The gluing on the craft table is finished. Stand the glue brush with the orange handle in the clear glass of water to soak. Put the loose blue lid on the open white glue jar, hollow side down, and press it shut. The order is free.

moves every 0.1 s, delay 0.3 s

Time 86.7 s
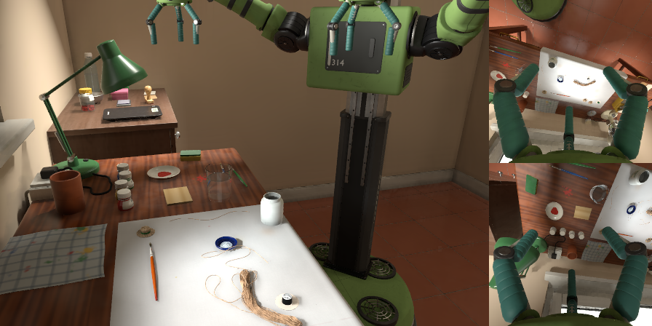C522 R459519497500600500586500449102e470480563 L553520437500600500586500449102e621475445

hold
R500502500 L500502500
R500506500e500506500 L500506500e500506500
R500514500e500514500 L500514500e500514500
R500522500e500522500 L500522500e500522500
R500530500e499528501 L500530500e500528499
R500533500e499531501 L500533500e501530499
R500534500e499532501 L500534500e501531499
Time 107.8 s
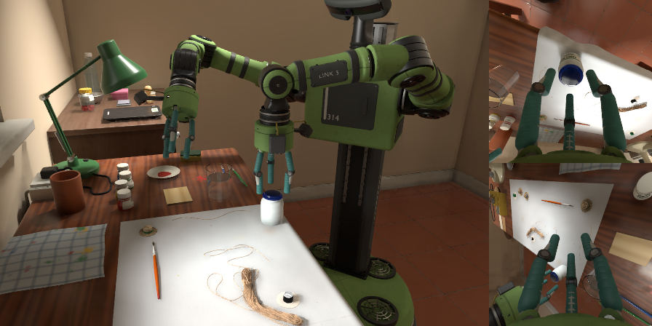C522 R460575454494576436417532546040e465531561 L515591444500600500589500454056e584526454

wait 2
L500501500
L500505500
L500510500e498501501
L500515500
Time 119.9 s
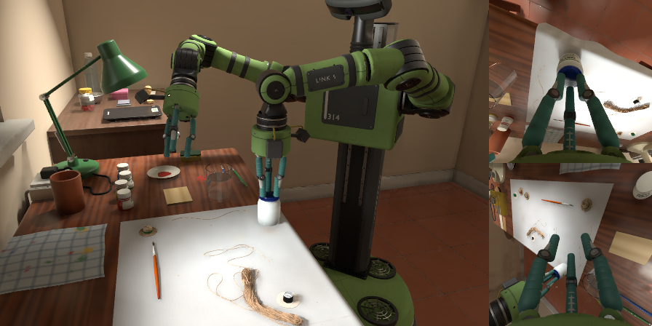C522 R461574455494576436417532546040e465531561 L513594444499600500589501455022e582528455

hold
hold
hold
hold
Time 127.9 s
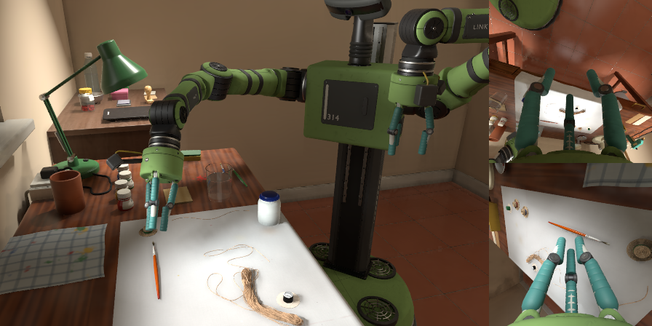C522 R456598410495578438417531546018e480547512 L580565434500600500589500454058e649511450

R499523494
R499518497
R499513499
R500509499
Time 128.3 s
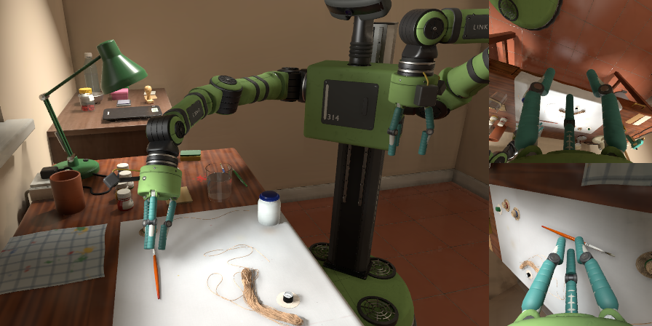C522 R456606406495580440417531547018e487555505 L580566434500600500589500454058e648511450

hold
hold
R500502500
hold
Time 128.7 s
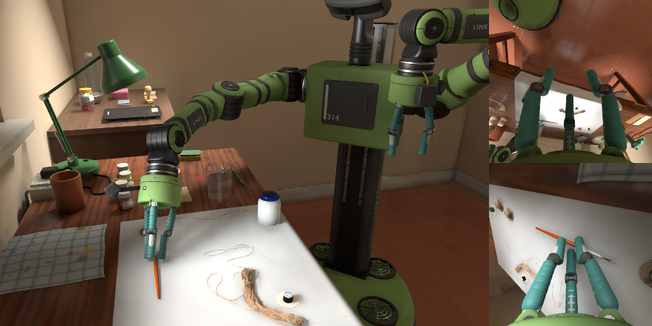C522 R456609406495579440417531547018e488557504 L580566434500600500589500454058e649511450

hold
hold
R500502500501500500491
R500502500501500500491
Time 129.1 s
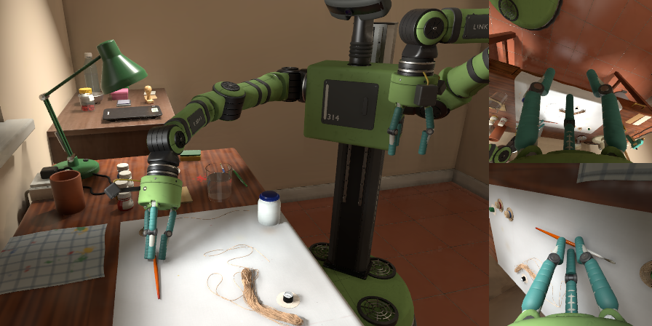C522 R456610406495579439417531547018e488557504 L581565434500600500589500454058e649511450

R500501500500500500492
R500499500500500500491
hold
hold
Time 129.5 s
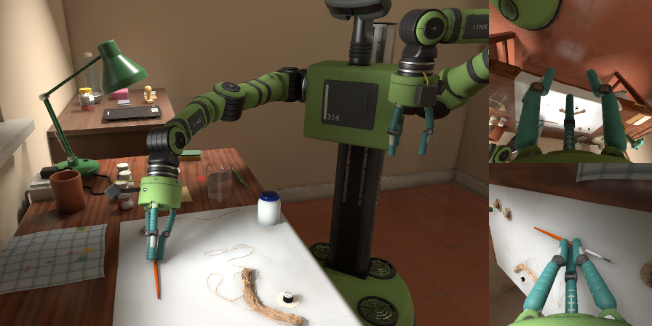C522 R456610406495580440417530547007e488558503 L580566434500600500589500454058e649511450

R500499500
R500496500
R500490500
R500484500
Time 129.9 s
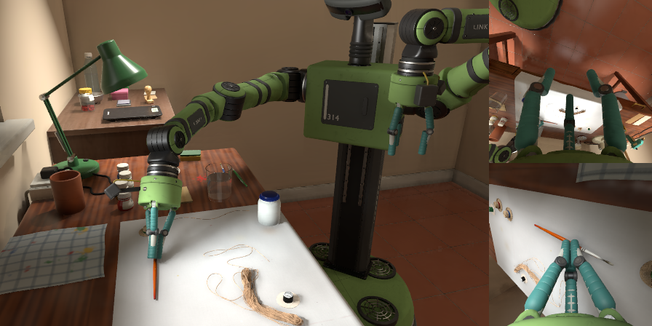C522 R456610406495580440417530547002e488557503 L580566434500600500589500454058e649511450

R500483500
R500487500
hold
hold
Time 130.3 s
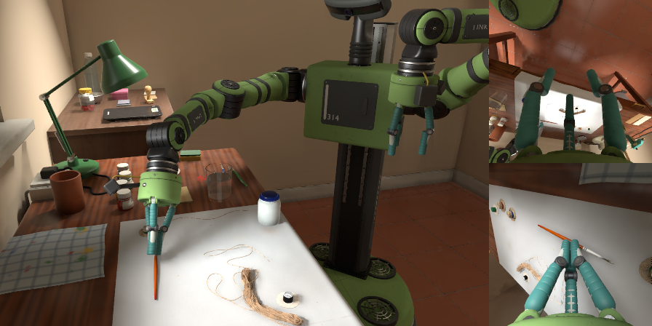C522 R456606406495580440417530547002e488555504 L580566434500600500589500454058e649511450

hold
hold
R501501499498497500516
R501501499495494500500
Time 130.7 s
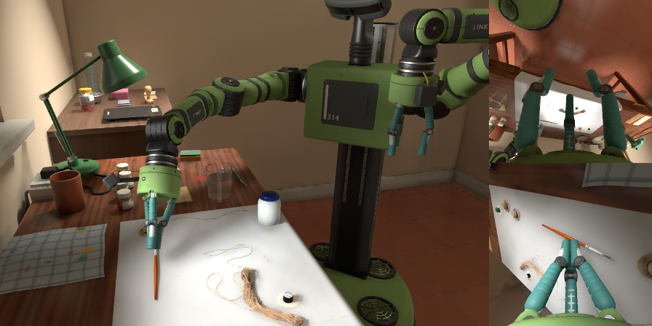C522 R456604406495580440417530547002e488554504 L580566434500600500589500454058e649511450

R501502498492489500500
R500503498490486500500
R501505498490486500500
R501510499492489500500
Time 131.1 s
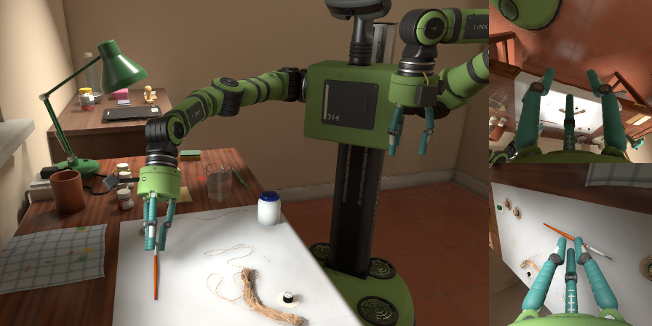C522 R456605406498578437415532542018e486555505 L581566434500600500589500454058e649511450

R501511499495493500500
R500513499497496500500
R499510499
R500509500
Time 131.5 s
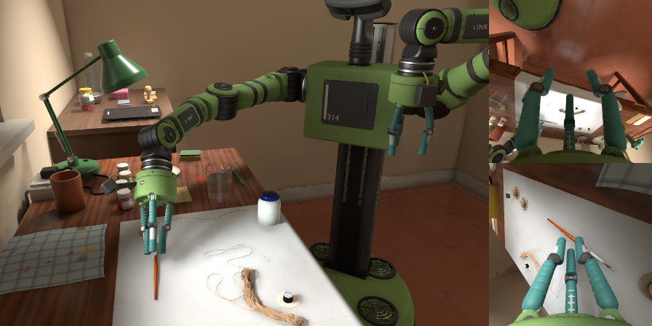C522 R456607405506572431410535528018e484559507 L580566434500600500589500454058e649511450

hold
hold
hold
hold
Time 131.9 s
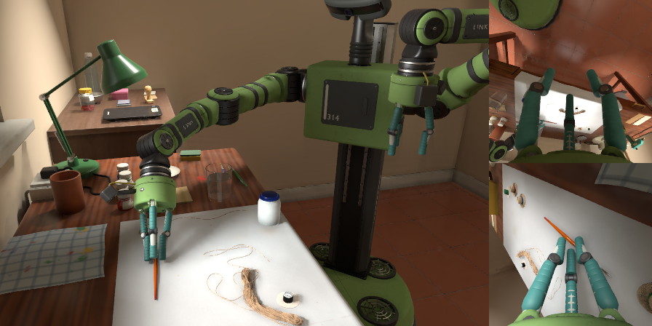C522 R456609405507571430410535526018e485562506 L580566434500600500589500454058e649511450

R500502500500500500492
hold
hold
hold
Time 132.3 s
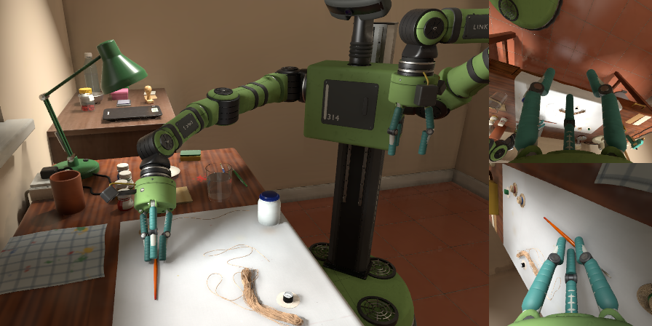C522 R456609405507571430410535526018e485562506 L581566434500600500589500454058e649511450

hold
hold
hold
hold
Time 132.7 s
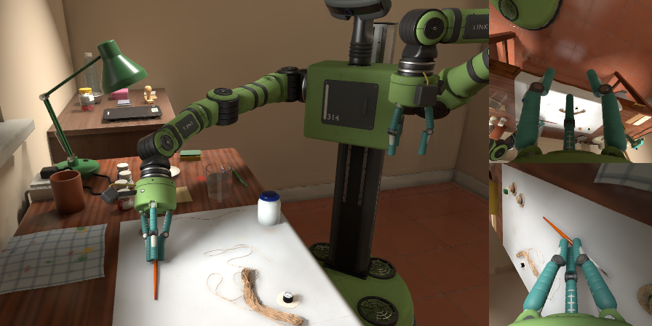C522 R456610405507571430410535526010e485562507 L580566434500600500589500454058e649511450

hold
hold
hold
hold
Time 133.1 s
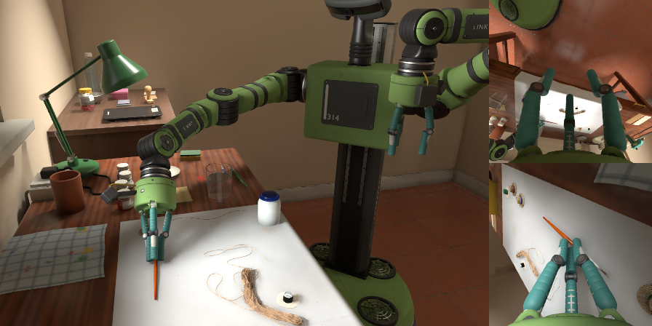C522 R456610405507571430410535526010e485562507 L580566434500600500589500454058e649511450

hold
hold
hold
hold
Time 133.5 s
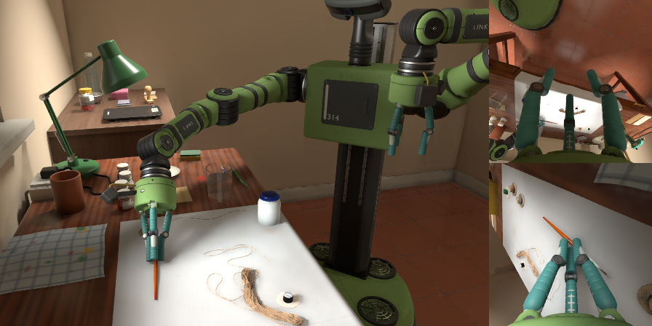C522 R456610405507571430410535526010e485562507 L580566434500600500589500454058e649511450

hold
hold
hold
hold
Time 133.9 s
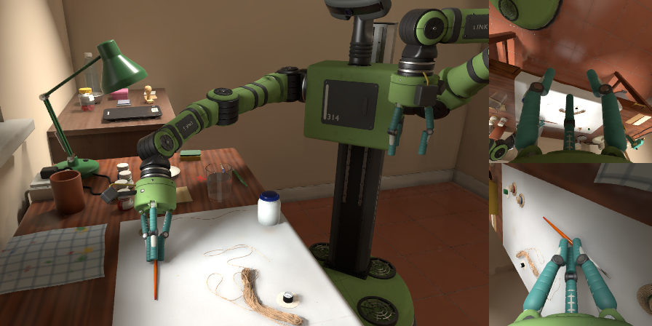C522 R456610405507571430410535526010e485562507 L580566434500600500589500454058e649511450

hold
hold
hold
hold
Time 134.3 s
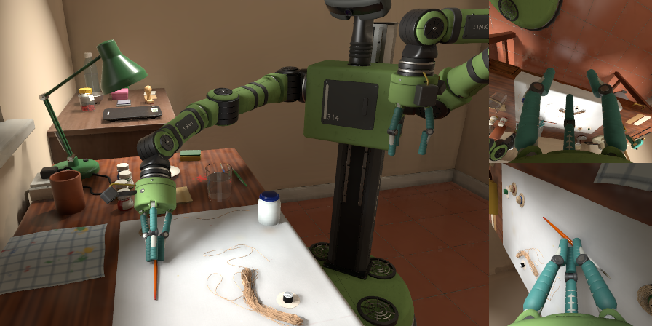C522 R456610405507571430410535526010e485562507 L580566434500600500589500454058e649511450

hold
hold
hold
hold
